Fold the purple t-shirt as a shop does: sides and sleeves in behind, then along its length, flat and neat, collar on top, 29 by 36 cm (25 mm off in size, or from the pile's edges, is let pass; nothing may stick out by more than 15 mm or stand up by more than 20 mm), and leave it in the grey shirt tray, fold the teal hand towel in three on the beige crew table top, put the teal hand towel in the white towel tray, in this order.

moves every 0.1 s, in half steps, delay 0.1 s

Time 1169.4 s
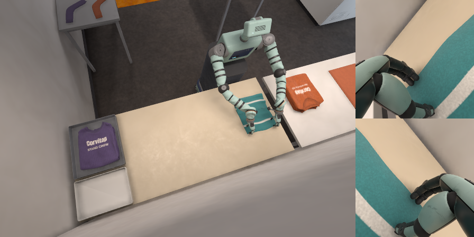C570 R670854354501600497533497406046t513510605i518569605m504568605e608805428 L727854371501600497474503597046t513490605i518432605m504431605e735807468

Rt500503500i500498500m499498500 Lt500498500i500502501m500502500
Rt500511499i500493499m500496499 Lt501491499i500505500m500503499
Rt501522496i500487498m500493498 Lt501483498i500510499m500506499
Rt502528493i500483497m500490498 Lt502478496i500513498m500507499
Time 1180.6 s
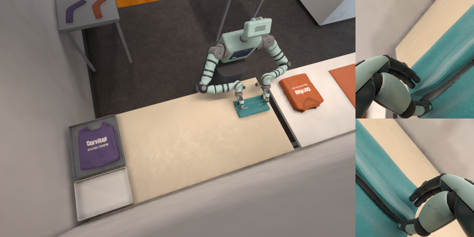C570 R654848406507598480532479408035t512515604i518563605m503564606e569819436 L711848423505598480474520594035t513485604i518437605m503437605e761821500

R498496501 L498496501
R498494501 L498492501
R500490500501500502500 L498490501502500499500
R500488500 L498490501503500500500
R500488500504500502500 L500488500504500502500
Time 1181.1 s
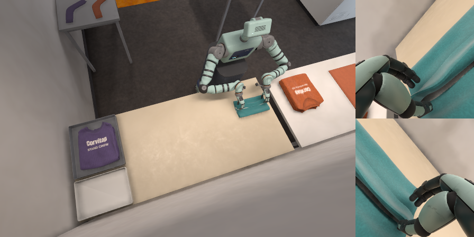C570 R654847406506598482532481407035t512515604i518563605m503564606e569818435 L711847423505598482474519595035t513485604i518437605m503437605e761820499

R502486499506500500500 L502484499504500502500
R502484499504500502500 L502482496504500502500
R500482497504500502500 L502482496506500500500
R500480494504500502500 L502482496
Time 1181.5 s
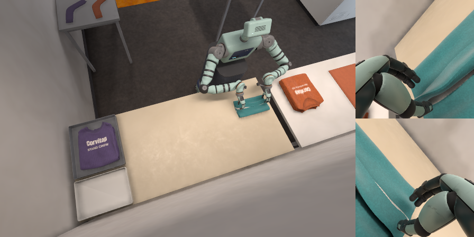C570 R654844405505599485532484407035t512515604i518563605m503564606e570816434 L711844422504599485474515595035t513485604i518437605m503437605e761818497

R502480493504500502500 L500480494503500500500
R503478495504500502500 L500476494504500502500
R502476496503500500500e505480490 L500476494504500502500
R500484497 L502484496
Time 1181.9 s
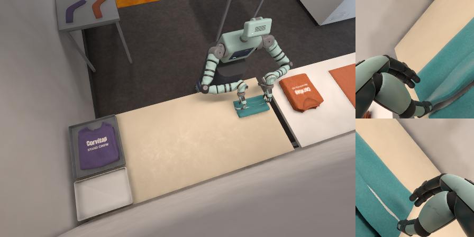C570 R655840404504599488532487406035t512515604i518563605m503564606e571812432 L712840420503599488474512596035t513485604i518437605m503437605e761815495

hold
hold
R509498495503500500500t500501500i500498500m500498500 L497500490503500500500t500498500i500501500m500502500
R516502489504500502500t501507499i500497500m500497499 L493502477t500494500i500503500
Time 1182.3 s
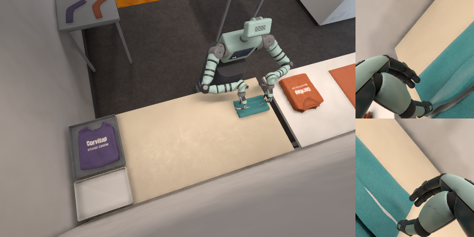C570 R656840403504599489533489406034t512516604i517563605m503563606e572812431 L711840418503599490474511596034t513484604i517438605m503438605e761815493

R517504486504500502500t500503500i500499500m500497500 L494504471504500502500t500498500i500501500
R515504487504500502500t501505500i500498500m500498500 L495504473506500500500t500494499i500504500m500502500
R516502489504500502500t501514497i500491499m500495499 L495502475504500502500t501484496i500510498m500506499
R515504490504500502500t500502500i500496500m500497500 L493504480504500502500t500498500i500503500m500504500
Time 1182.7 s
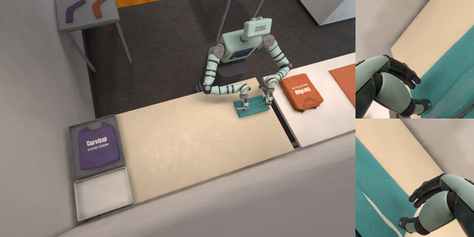C570 R660841399502600493533493406019t513526603i517557605m503558605e577812430 L710842412502600494474507596017t514473603i517445604m503442605e757815489

R513506491504500502500t500505499i500497499m500497499 L494504481504500502500t500496500i500503500m500502500
R512504492506500500500t499496502i500500501m500499501 L496504483503500500500t499505502i500498501m500501501
R510504494t500501500i500498500m500499500 L498506486503500500500t500499500i500501500m500501500
R509506495503500500500t501510497i500493498m500496499 L498506489504500502500t501490497i500507498m500505498
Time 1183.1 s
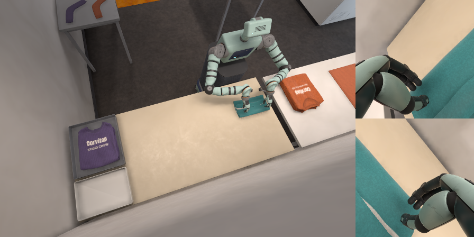C570 R663844397501600497533497406018t513525604i517555605m503557605e580812429 L710844408501600497474503597018t513475604i517445605m503443605e755815486

R505506496504500502500t500499500i501500500m500499500 L496504493504500502500t499500500i500499500m500501500
R502506499504500502500t500506498i500497499m500497499 L497506497504500502500t500493498i500504499m500503499
R501508502503500500500t499494502i500503502m500500501 L500508500503500500500t499506502i500498501m500500501
R500510503t500502500i500499500m500499500 L501510502t500498500i500502500m500501500
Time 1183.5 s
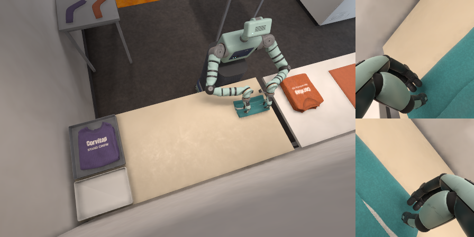C570 R663846397500600499533499405011t513529603i518553604m503554605e582812429 L709846407500600500474500597010t513470603i517448604m503446604e753815485

R500510503501500502500t501509497i500494498m500497499 L498510501500500500500t500506502i500498501m500499501
R498512501t500497501i500501500m500500501 L498512501501500502500t500504501
R498512501m500501500 L500514503
R498512501502500499500m500502501 L500512503
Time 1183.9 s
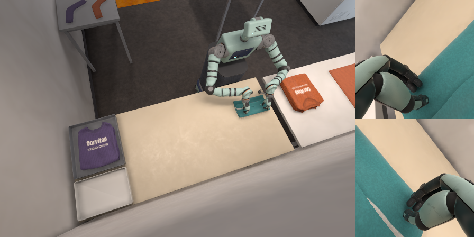C570 R663849397499600500533500406012t513528604i518553605m503554605e582814430 L709849407500600501474499597017t513475604i518446605m503445605e753816485

R500512503 L498510501502500499500
R500510503501500502500t500498500 L498510501503500500500
R498506501 L500506503
R498502501t500497500i500502500m500502500 L500502503t500502500i500498500m500498500
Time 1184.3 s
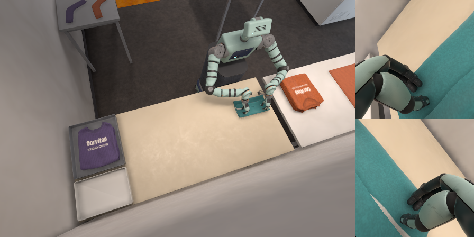C570 R663852397499600501533502406017t513525604i518554605m503555605e582815431 L709852407499600502474498597017t513476604i518446605m503445605e752817485

hold
Rt500497500i500503500m500503500 Lt500503500i500497500m500497500
R500498503t500495500i500504500m500505500 L498498504t500505500i500496500m500496500
R498498504i500504501 Li500496500m500496500
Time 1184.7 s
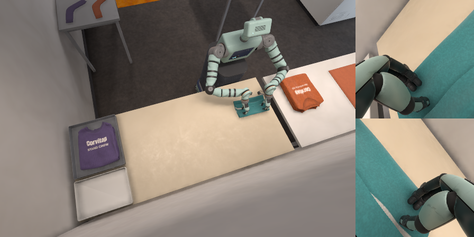C570 R663852397499600501533502406024t513521604i518558605m503558605e582815431 L709852407499600502474498597024t513479604i518443605m503442605e752818486

R498498507t500494500i500506501m500506500 L500498506t500507500i500494500m500494500
Rt500494500i500506500m500505500 L498498507m500494500
R497496505t500492500i500507500m500507500 L498496507t500507500i500492500m500492500
R498496507i500506500 L500496506t500506500
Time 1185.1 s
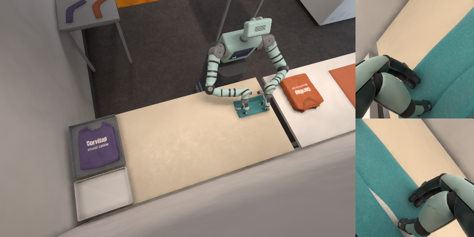C570 R663852398499600501533502406035t513516604i518563605m503563605e581815431 L709852408500600502474498597035t512484604i518437605m503437605e753818486

R498498507t500493500i500507500m500507500 L498498507t501507500i501493501m500493501
R498498507t500493500i500507500m500506500 L498498507t501507500i501493501m500493501
R498498507499500498500t500494500i500507500m501506500 L498498507t501507499i500494500m500494500
R497498508t500493500i500507500m501506500 L497498508t500507500i500494500m500493500
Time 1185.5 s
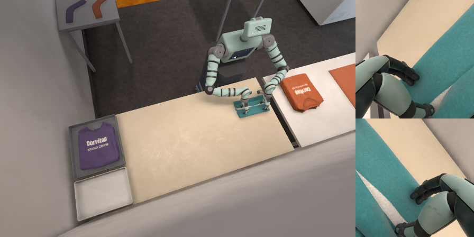C570 R662852399499600501533501406049t512508604i518570605m504570605e581816431 L709852409500600502474498597049t513492604i518429606m503429605e753818487

R497498508i500505499 L497498508499500498500t500505500
R498498507t501495500i500505499m500505500 L498498507t500506500i500495499m500495500
R498498507 L498498507t499504500
R497496508t500496500i500504500m499505500 L499498508t499501500i500496499m500497500
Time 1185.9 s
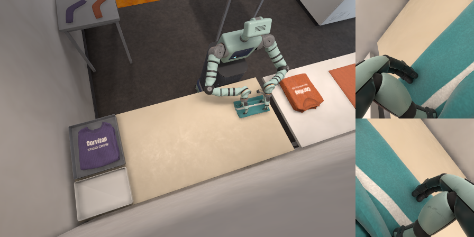C570 R662852401500600501533501406061t513503604i518576605m504576605e580816431 L708852411500600501474499597061t513498604i518424605m503424605e753818487

R497496508t500497499i500502500 L499498508t500498500i500499500m500499500
R498498507t500495500i500500501m500504500 L498496507t500499500
R498498507t500499500m500503500 L498496507t500501500
R498496507i500500501m500504500 L498498507t500503500i500500501m500499500
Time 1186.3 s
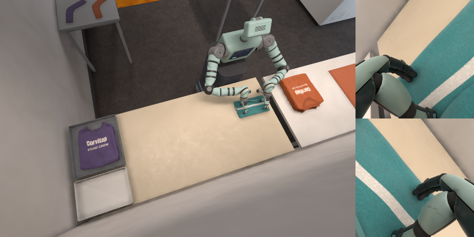C570 R661852402500600501533501406067t513499604i518578605m504580605e580816432 L708852412500600501474499597061t513497604i518423605m503423605e754819488

R498496507501500502500i500501500 L498498507501500502500t500503500i500498500m500498500
R498498507503500500500t500498500i500503500m500504500 L497496508i500499500m500499500
R498498507503500500500 L497496508t500504500i500497500m500496500
R498496507t500497500i500503500m500503500 L498498507t500502500i500498500m500498500
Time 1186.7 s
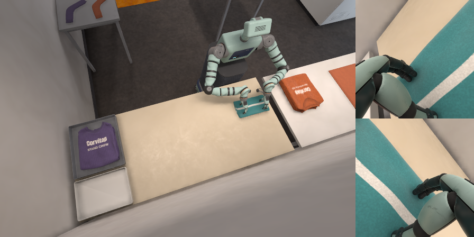C570 R661852403499600502533502406071t513499604i518581605m504584605e579816432 L708852413500600502474498597066t513500604i518421605m503420605e754819488

R498496507503500500500t500497500i500504500m500503500 L498498507503500500500t500505500i500496500m500495500
R498496507504500502500t500497500i500504500 L498496507t500502500i500499500
R498496507t500496500i500504499m500503500 L497496505t500505500i500496500m500494500
R498498507i500503499 L498498507t500502500i500498500m500496500
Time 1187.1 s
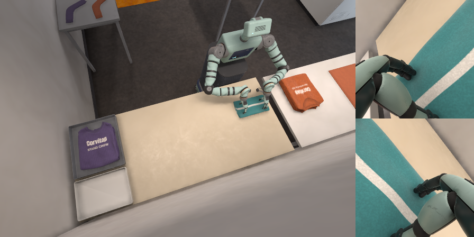C570 R661852404498600504533504406079t513495604i518586605m504588605e580816431 L707852414499600503474497596075t513504604i518417605m503416605e754819488

R497498505503500500500t500497499i500504498m500503500 L498498507501500502500t500505500i500496500m500493501
R498496504t500498499i500502499 L498496504503500500500t500502500i500498500m500496500
R498494504501500502500t500496499i500501500m499503500 L498496504t500505499i500497499m500494500
R498496504501500502500 L498496504
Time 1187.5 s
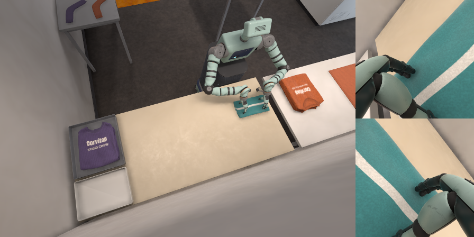C570 R660851405498600505533506406080t513491603i518589604m503591605e579816431 L707852415499600504474496596080t513509604i518413605m503410605e754819488

R498496504500500500500t500498500 L498496504497500500500
R498492504496500498500 L498494504494500500500
R500490506493500498500m500499500 L500492506494500500500m500500499
R500490506493500498500 L500490506493500498500m500501500
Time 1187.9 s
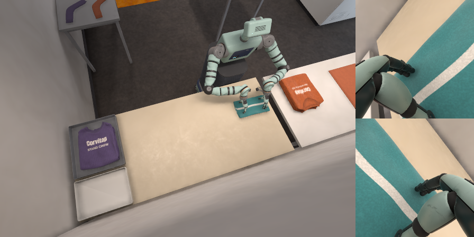C570 R660850405499600502533502406080t513489603i518589604m503592605e579816431 L707851416500600500474500597080t513511603i518411604m503407605e755819489

R498492504495500497500m501498500 L498490504493500498500m500503500
R497492505495500497500 L498490504496500498500
R498490507493500498500 L497490508496500498500m500502500
R498492510494500500500 L495492512496500498500m500501500
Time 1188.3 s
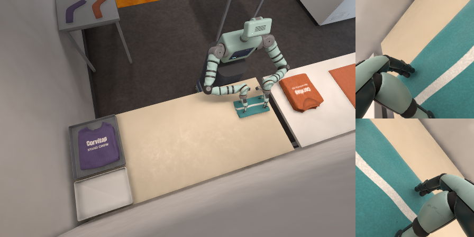C570 R660849406501600498533498406080t513489603i518589604m504590605e578816432 L707849417501600496474504596080t513511603i518411604m503410605e755819490

R497494515496500498500 L493494516496500498500
R497494518496500498500 L493492519
R497492521494500500500 L493492522497500500500
R497494521494500500500 L490492522496500501500
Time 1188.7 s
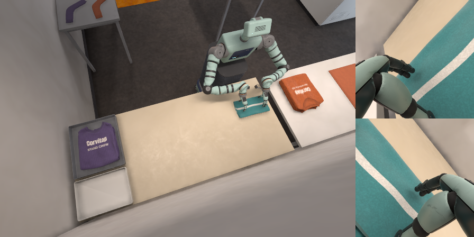C570 R660848409502600494533494406080t513489603i518589604m504590605e577817433 L705848420502600494474506596080t513511603i518411604m503410605e756820492

R497494518496500498500 L491492521496500498500
R497490515496500498500 L493492516e503496500
R496488511 L493490514
R498486510 L495486510
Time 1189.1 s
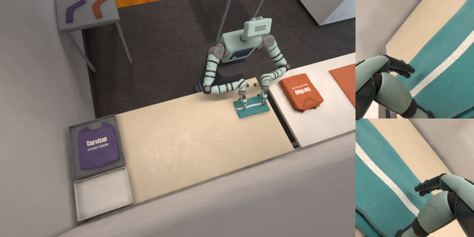C570 R659847412503600492533491406080t513489603i518589604m504590605e576818433 L704847424503600492474508596080t513511603i518411604m503410605e757820493

R497484508 L497482508
R498482507 L497482508
R500488506 L498488507
L500494503
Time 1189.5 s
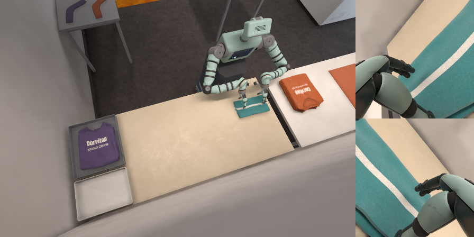C570 R659844413503600492533491406080t513489603i518589604m504590605e576817433 L703844425503600492474508596080t513511603i518411604m503410605e757819492

hold
hold
R498488504 L498488504
R497480505 L498480504
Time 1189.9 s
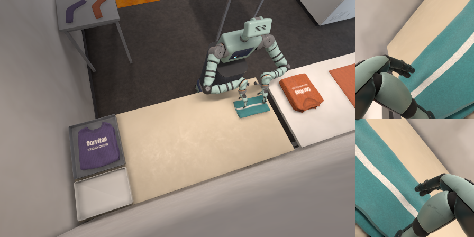C570 R659843414503600492533491406080t513489603i518589604m504590605e577817432 L703843425502600492474508596080t513511603i518411604m503410605e757819492

R498484504 L500484503497500500500
hold
L500496503500500500500
hold
hold
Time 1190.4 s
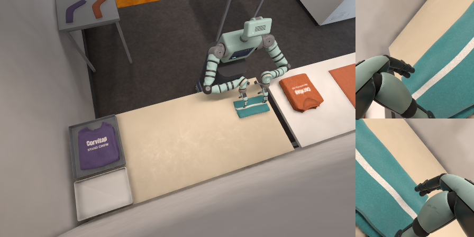C570 R659842414503600492533491406080t513489603i518589604m504590605e577816432 L703842425502600491474509596080t513511603i518411604m503410605e757818492

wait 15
L498498501
hold
R499496498 L500496497 B498500500
R500496494 L500496494 B497500500
R500496494 L500496494 B496500500
R502496493 L501496492 B494501500
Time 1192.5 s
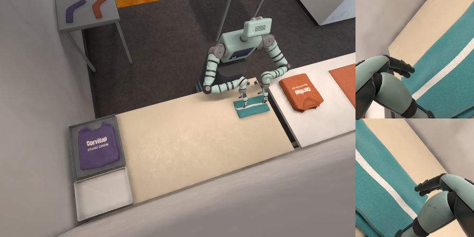C570 R658842414503600492533491406080t513489603i518589604m504590605e576816433 L703842425502600492474509596080t513511603i518411604m503410605e757818492

R502496490 L501496489 B493501500
R504496486 L504496489 B492500500
R504498483 L503498485 B491500500
R501498483 L503496482 B490501500
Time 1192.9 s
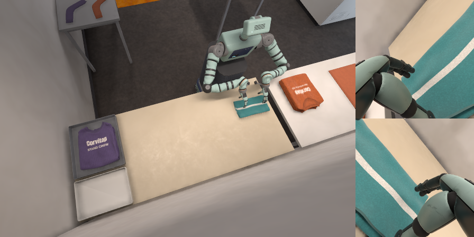C570 R658842414502600492533492406080t513489603i518589604m504590605e576815436 L703842425502600492474509596080t513511603i518411604m503410605e755818494

R503496482 L504496480 B489501500
R506496479 L504496480 B488501500
R505496478e503490495 L505496478 B487501501
R503496476 L505498475 B486501501
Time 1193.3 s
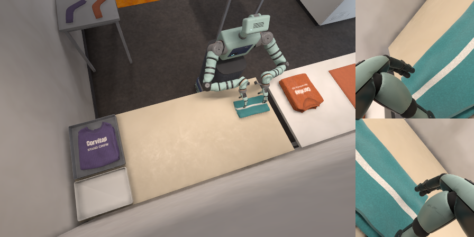C570 R659842414502600492533492406080t513489603i518589604m504590605e576814440 L703842425502600492474509596080t513511603i518411604m503410605e753817498

R505496475 L505498475 B486501500
R506496474 L503496473 B486501500
R505498472 L505496472 B485501500
R505498472 L507496471 B484501500
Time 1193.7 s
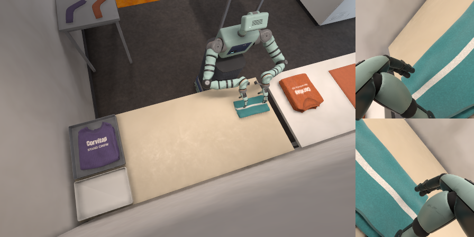C570 R659842414502600492533492406080t513489603i518589604m504590605e576812446 L703842425502600492474509596080t513511603i518411604m503410605e750816502

R505496472 L505496472 B484501500
R505494472 L505496472 B484501500
R505496469 L507496471 B483501500
R505496469 L507496471 B483501501
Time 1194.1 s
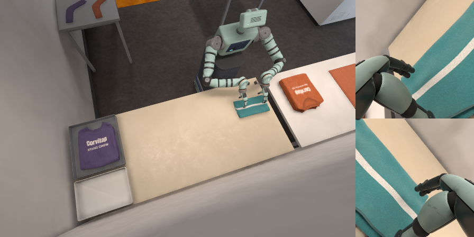C570 R658842414502600492533492406080t513489603i518589604m504590605e576811452 L703842425502600492474508596080t513511603i518411604m503410605e746814506

R507496471 L507496471 B484501501
R507496471 L507496471 B484501500
R507498471499502498500 L507498471 B484501500
R503496473 L505496472 B484501500
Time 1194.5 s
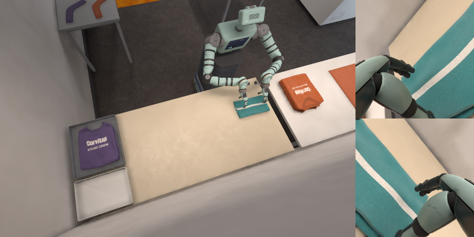C570 R659842414503600492532492406080t513489603i518589604m504590605e578810458 L703842425502600492474508596080t513511603i518411604m503410605e741813510

R505496475 L503496473 B485501500
R505496475 L503496476 B486501500
R505496475 L505496475 B486501500
R503498476 L506496476 B487501500
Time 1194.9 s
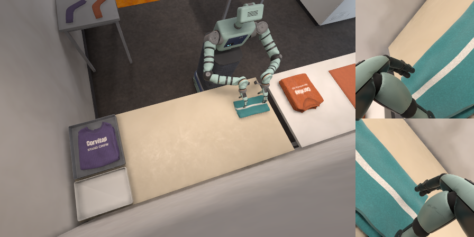C570 R658842414503600492532491406080t513489603i518589604m504590605e579809464 L703842425502600492474509596080t513511603i518411604m503410605e737811513

R503496479 L503496479 B488501500
R504496480 L504496480 B488501500
R506496482 L504496483 B489501500
R504496483 L503496485 B490501501
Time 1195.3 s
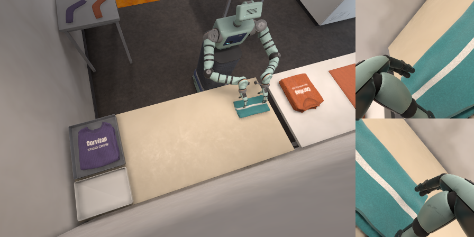C570 R658842414503600492532491406080t513489603i518589604m504590605e581808469 L703842425502600492474509596080t513511603i518411604m503410605e733810516

R501498486 L503496485 B492500501
R501496489 L502496487 B493500500
R501496489 L501498489 B494501500
R502496493 L502498493 B495501500
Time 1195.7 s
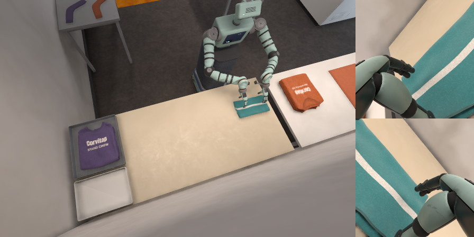C570 R658842414503600492532491406080t513489603i518589604m504590605e582807472 L703842425502600492474509596080t513511603i518411604m503410605e731809517

R503496497 L503496497 B496500500
R502496499 L500496500 B497500500
L497496500
R498498501
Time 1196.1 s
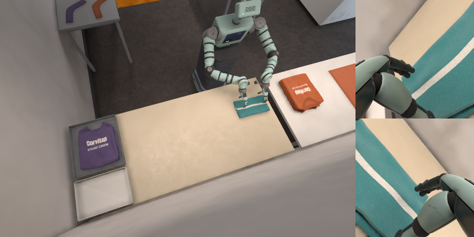C570 R658842414503600492532491406080t513489603i518589604m504590605e582807473 L703842426502600491474509596080t513511603i518411604m503410605e730809518

hold
hold
hold
R500496503t500503501i500498501m500497501 L500496503t500499500i500502501m500501500
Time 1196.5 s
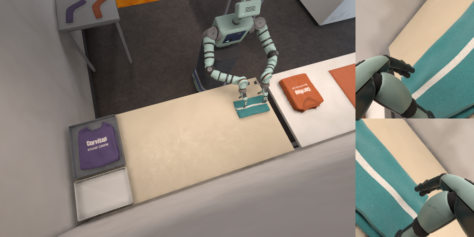C570 R658842414503600492532491406080t513489603i518589604m504590605e582807473 L703842425502600491474509596080t513511603i518411604m503410605e730808518

R502496493 L503496495t500498500i500504501
R505498485t500505501m500497500 L505498485t500489503i500510503m500506501
R507500481503500500500t500504501m500501500 L506500482503500500500t500496501i500503501m500505500
R508500482t500515502i500492502m500496500 L505500485t500490502i500504501m500502500
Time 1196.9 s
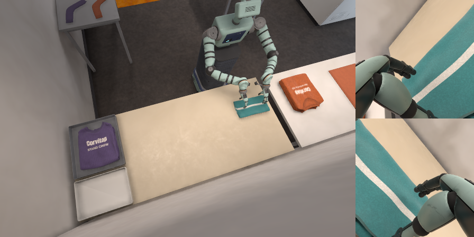C570 R660843411503600493532492406080t513494604i518587605m504587605e585806473 L704842422502600493474508596075t513504605i518418606m503415606e728807516

R507498484t500503500i500495500m500495500 L505498485t500500499i500499499m500501500
R504500486500500500500t500503500 L505500485500500500500t500498499i500502499m500505500
R505500488501500502500t500499499i500498499m500495500 L505502488t500499499i500502499m500505500
R507500486t500502499i500496500m500495500 L504502489501500502500t500496500i500504500m500504500
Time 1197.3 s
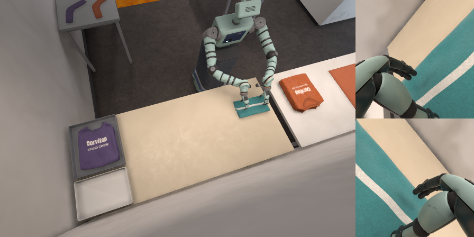C570 R661843407502600494533494406069t513500605i518581605m504582605e590805472 L706843418502600493474507596069t513501604i518420605m504419605e725806514

R505502488500500500500i500495500m500495500 L504502489i500504500m500505500
R505502490t500504500i500495500m500495500 L505502490502500499500t500495500i500505500m500505500
R503502492500500500500t500504500i500495500m500495500 L502502493i500504500m500505500
R502502493501500502500t500506500m500498500 L502502493500500500500t500496500i500505500m500505500
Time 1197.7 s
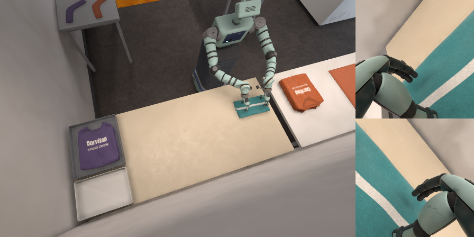C570 R663845403502600495533495406057t513504605i518574605m504575605e593804473 L707845415502600495474505596058t513496605i518426605m504425605e721804512

R502504496t500518499i500490500m500495500 L503504495501500502500t500496500i500504500m500505500
R500504497502500499500t500503500i500496500 L502504499t500496500i500502500m500501500
R502504499t500501500i500496500m500495500 L500504500t500484498i500509499m500505499
R501504502501500502500t500501500i500497500m500499500 L500504500502500499500t500497500i500504500m500505500
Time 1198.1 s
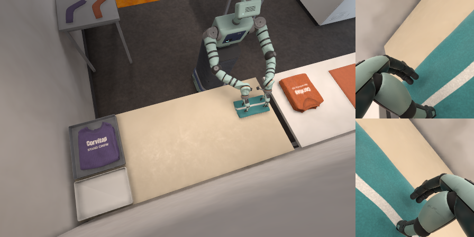C570 R663847402502600496533496406045t513511604i518568605m504570605e596803473 L707847414501600496474504596042t513486604i518433605m504430605e719803511

R500504503t500499500i500499500m500497500 L500504503t500491499i500507499m500505499
R500504503 L498504504500500500500t500504500i500499500m500502500
R497506503i500501500 L498506504
R497508503 L500508506t500505501
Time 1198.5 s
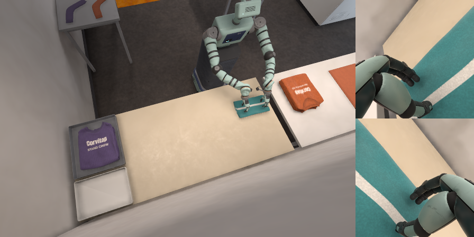C570 R663849402501600497533496406044t513511604i518567605m504568605e597804473 L707849414501600497474504596042t513487604i518433605m504433605e718804511

R498510504 L498508504
R498510504 L498508504
R498510504 L501510504
R498510504 L501510504
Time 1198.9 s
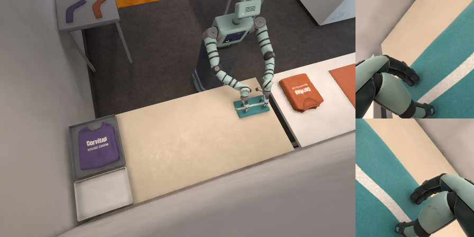C570 R663851402501600496533496406044t513511604i518567605m504568605e597805474 L707851414501600497474504596044t513489605i518433605m504433605e718805511

L498504504
hold
hold
R500498503 Lt500500499
Rm499499500
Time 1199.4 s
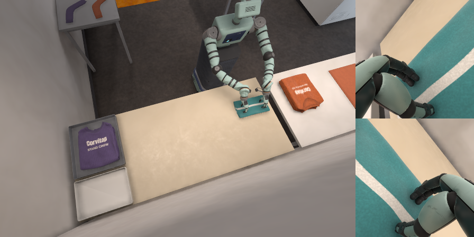C570 R663852402501600496533496406044t513511604i518567605m504568605e598805474 L707852414501600497474504596043t513489605i518433605m504433605e717805511

hold
R497496508 L499498508m500499501
R496498514 L496498514
R496498517 L496496517
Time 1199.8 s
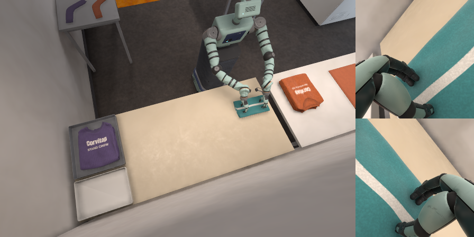C570 R663852403501600496533496406043t513511604i518567605m503567605e596806474 L707852415501600496474504596044t513489604i518433605m504432606e718806512

R494496518 L494496518t500500501
R493498516i500501500 L494498521
R493498519 L494498521t499501501m499501500
R493498522t500499500m501500500 L493498522
